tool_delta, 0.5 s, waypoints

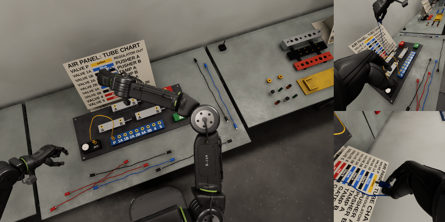R -246 800 450, 0 71 70, -100 0 0, 4, tips 13 27 104, 14 49 105, 6 38 53, -8 37 47, -18 35 43. L -406 841 116, 41 91 -11, -26 0 -97, 14, tips 12 -21 105, 13 -58 105, 5 -37 62, -8 -34 55, -18 -33 50. Base. Camera 1220, -1 94 35, 100 1 0

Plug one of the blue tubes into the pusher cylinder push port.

R500499500500500500496t500507498i500493498m500500501r500499501l500499501 L500500500t500500500i500500500r500500500l500500500
